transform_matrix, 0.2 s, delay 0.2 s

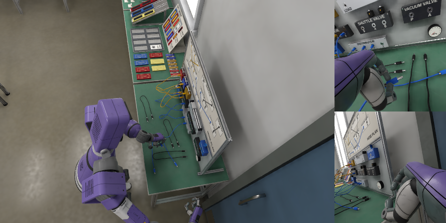R 475 -265 120, -10 86 -50, 80 37 47, 12, tips 18 28 106, 18 66 108, 6 43 74, -10 40 66. L 359 146 90, 17 -20 -96, -88 -47 -5, 0, tips 18 -38 106, 18 -60 107, 6 -45 63, -10 -43 56. Base. Camera 167 -446 1576, 17 50 -85, 98 -19 8
right matrix: -0.587 0.803 -0.102 0.475 0.354 0.369 0.859 -0.265 0.728 0.468 -0.501 0.120; gripper: 0.012; thumb: 0.018 0.028 0.106; index: 0.018 0.066 0.108; middle: 0.006 0.043 0.074; ring: -0.010 0.040 0.066
left matrix: 0.439 -0.883 0.167 0.359 -0.861 -0.466 -0.204 0.146 0.258 -0.054 -0.965 0.090; gripper: 0.000; thumb: 0.018 -0.038 0.106; index: 0.018 -0.060 0.107; middle: 0.006 -0.045 0.063; ring: -0.010 -0.043 0.056
base: 0.000 0.000 0.000

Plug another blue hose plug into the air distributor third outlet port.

right matrix: -0.587 0.803 -0.103 0.475 0.354 0.369 0.859 -0.264 0.728 0.468 -0.501 0.120; middle: 0.006 0.043 0.073
left matrix: 0.654 -0.726 0.214 0.392 -0.711 -0.686 -0.155 0.185 0.260 -0.051 -0.964 0.087; thumb: 0.018 -0.041 0.104; index: 0.019 -0.056 0.105; ring: -0.010 -0.042 0.057
